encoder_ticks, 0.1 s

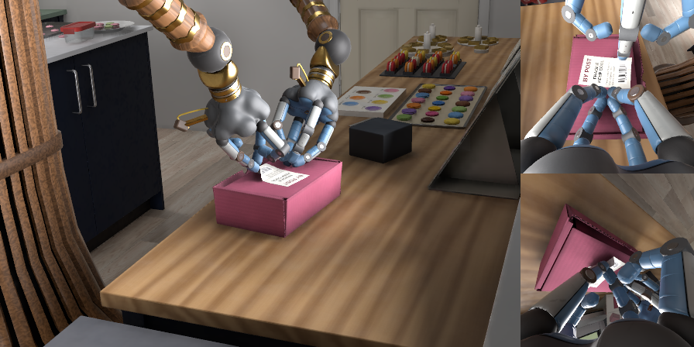R joints 32 97 -127 112 83 -26 7, 603 -15 916, 8 45 -89, 28 85 45, 0, tips 0 -9 183, 34 0 132, 0 2 174, -34 0 133. L joints 45 81 -118 90 132 -42 52, 649 69 901, -12 -70 -70, -78 -38 50, 8, tips 0 14 179, 14 0 179, 0 -13 179, -14 -1 179. Torso joints 415. Base. Camera 1202 -1338 1411, -38 86 -34, 92 39 -5
2416,3157,599,3318,2989,1757,2123,0,0,-9,183,34,0,132,0,2,174,-34,0,133,2555,2965,706,3076,3546,1570,2644,8,0,14,179,14,0,179,0,-13,179,-14,-1,179,415,0,0,2048

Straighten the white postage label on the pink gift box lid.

2432,3132,624,3281,3140,1727,1977,1,0,0,179,34,0,132,0,-2,172,-34,0,133,2552,2960,704,3070,3546,1568,2641,23,0,14,179,14,0,179,-5,-29,185,-21,-6,182,413,0,0,2048
